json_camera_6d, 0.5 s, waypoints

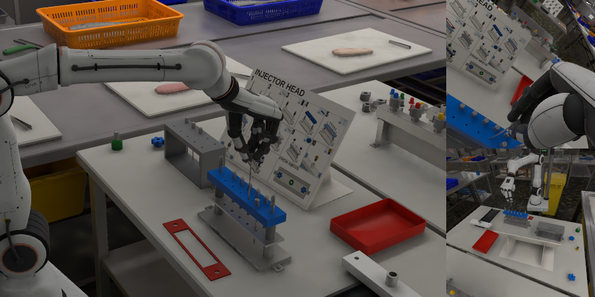R 64 9 1493, 3 87 49, 83 -29 47, 0, tips 21 54 177, 34 74 178, 9 75 178, -14 60 82, -31 59 74. Base. Camera 1811, 4 -89 -46
{"arm": {"position": [0.064, 0.009, 1.493], "rotation": [-0.554, -0.392, 0.735, 0.832, -0.294, 0.470], "gripper": 0.000, "thumb": [0.021, 0.054, 0.177], "index": [0.034, 0.074, 0.178], "middle": [0.009, 0.075, 0.178], "ring": [-0.014, 0.060, 0.082], "little": [-0.031, 0.059, 0.074]}, "base": [0.000, 0.000, 0.000]}

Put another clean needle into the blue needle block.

{"arm": {"position": [0.063, 0.045, 1.511], "rotation": [-0.554, -0.391, 0.735, 0.832, -0.294, 0.470], "gripper": 0.000, "thumb": [0.022, 0.060, 0.175], "index": [0.033, 0.071, 0.177], "middle": [0.009, 0.073, 0.177], "ring": [-0.014, 0.060, 0.082], "little": [-0.030, 0.058, 0.075]}, "base": [0.000, 0.000, 0.000]}
